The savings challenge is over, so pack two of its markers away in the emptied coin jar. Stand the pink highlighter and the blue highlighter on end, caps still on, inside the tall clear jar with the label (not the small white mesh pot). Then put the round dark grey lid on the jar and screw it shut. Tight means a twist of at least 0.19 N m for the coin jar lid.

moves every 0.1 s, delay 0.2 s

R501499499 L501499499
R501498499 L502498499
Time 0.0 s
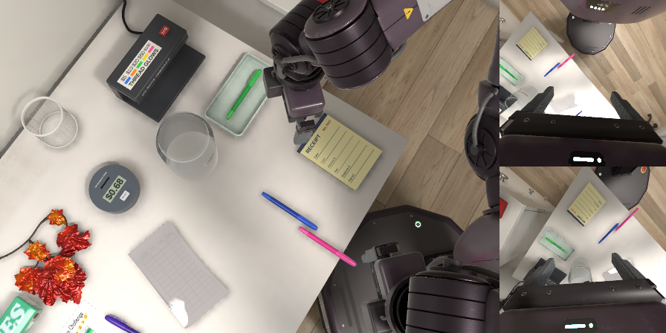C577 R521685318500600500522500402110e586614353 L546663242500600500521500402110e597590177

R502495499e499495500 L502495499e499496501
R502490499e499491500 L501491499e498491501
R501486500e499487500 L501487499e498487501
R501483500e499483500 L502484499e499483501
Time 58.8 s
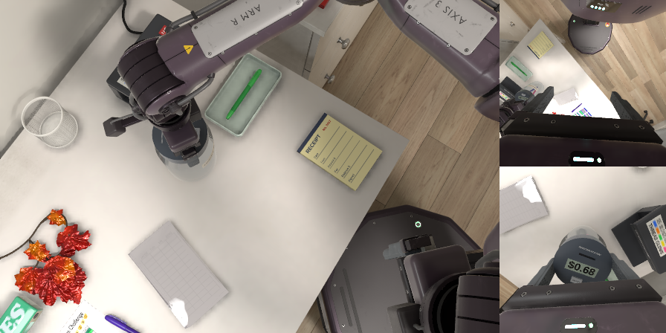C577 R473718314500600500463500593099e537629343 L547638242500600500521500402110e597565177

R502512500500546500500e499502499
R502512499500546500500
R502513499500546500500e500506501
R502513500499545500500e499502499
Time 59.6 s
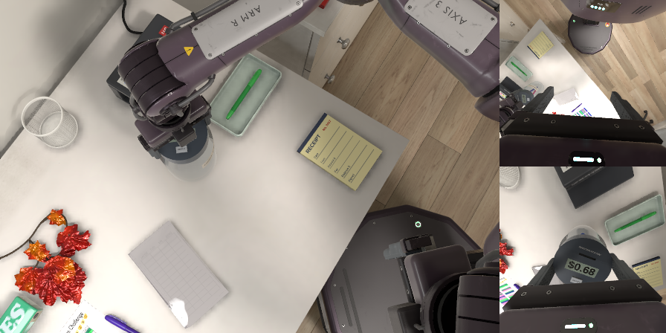C577 R473719314500600501586500552099e536629343 L547638242500600500521500402110e597565177

R502513499500530500500
R501513499500524500500
R501513500499520500500
R501513500500517500500
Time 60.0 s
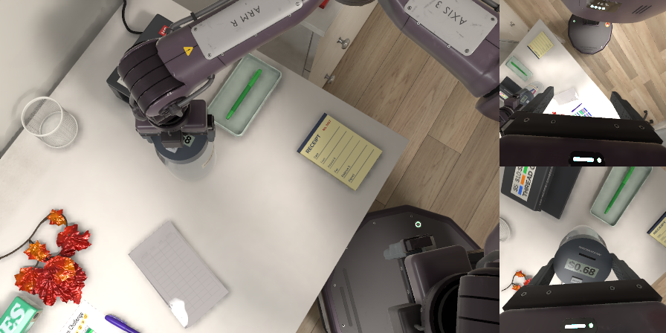C577 R473719314500600500600500498099e536630343 L547638242500600500521500402110e597565177

R501513500500515500500e499503499
R501513501500513500500
R502513501500510500500e500500500
R503513502500508500500
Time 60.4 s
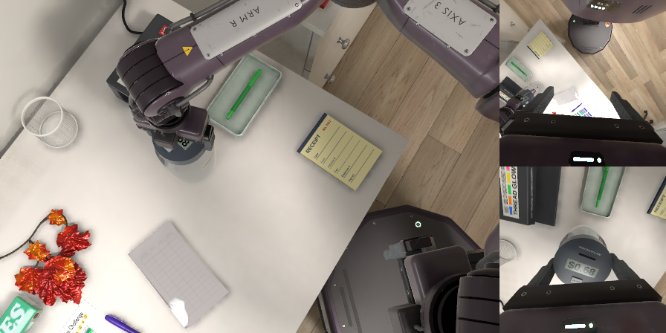C577 R473719314500600500596500473099e536630343 L547638242500600500521500402110e597565177

R503513502500507500500
R503513502500505500500
R503513502500504500500
hold
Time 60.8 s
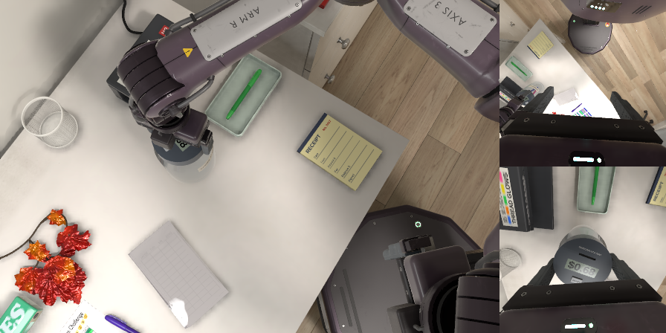C577 R473719314500600500593500462099e536629343 L547638242500600500521500402110e597565177

hold
R503507502501501500514
R503502502501500500500
R503501502
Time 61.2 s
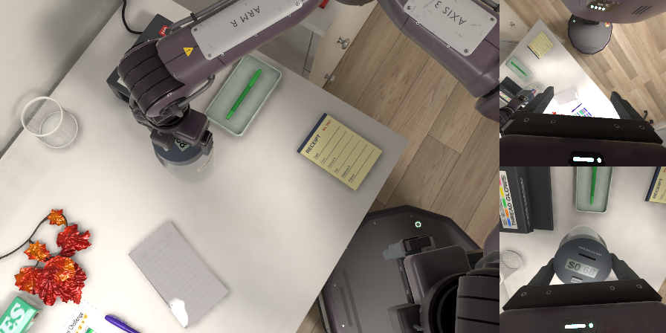C577 R473719314500600499592500460099e537629343 L547638242500600500521500402110e597565177

hold
hold
R501499499500500500500
R501498499
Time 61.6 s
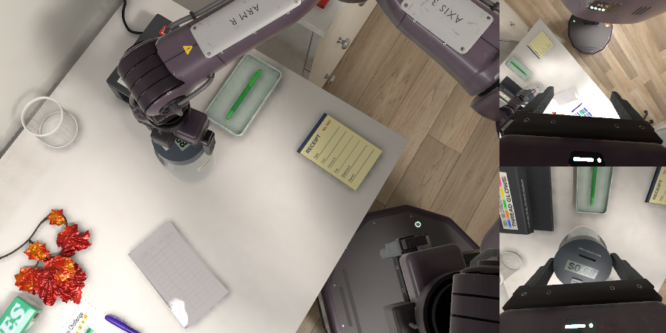C577 R473719314500600500592500460110e537629344 L546638242500600500521500402110e597565177

R501498499
R501493499
R502486499e500490498
R505477499e503484500
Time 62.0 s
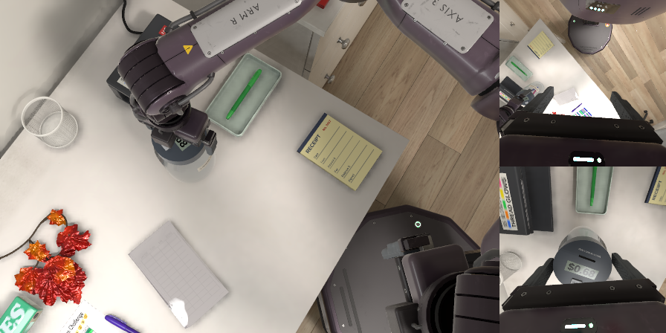C577 R473719314500600500592500460110e537629344 L546638242500600500521500402110e597565177

R509469498e506481502
R519467497e512482508
R528469495e516485512
R526478496e514489510
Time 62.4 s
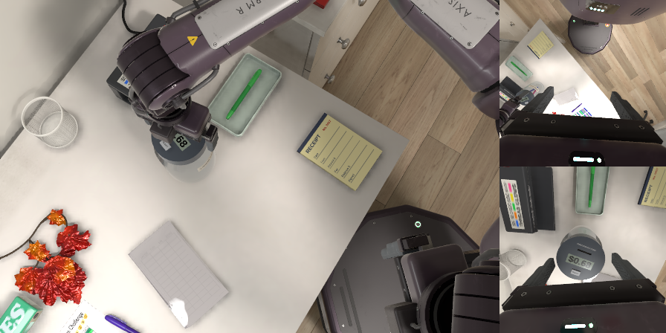C577 R475710314500600500592500460110e539623345 L546638242500600500521500402110e598565177

R519486497
R511493498
hold
hold
